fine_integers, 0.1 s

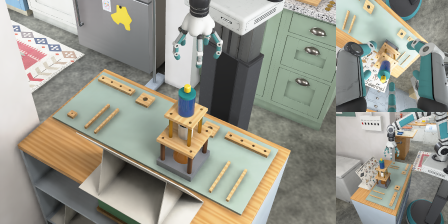R 480 260 453, 0 0 -100, 7 100 0, 116, tips 0 -66 147, 63 -21 147, 39 54 147, -39 54 147, -63 -21 147. Base. Camera 1360 1018 1333, -50 -50 -71, -72 69 2
48033,25973,45293,-1142,-31386,-33,11648,0,-6649,14685,6254,-2060,14702,3866,5352,14711,-3890,5358,14690,-6252,-2056,14693,0,0,0

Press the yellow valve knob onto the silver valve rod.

44600,23885,45199,-1142,-31338,15,13661,0,-7849,14685,7354,-2360,14702,4566,6252,14711,-4590,6258,14690,-7352,-2356,14693,9,-4,0
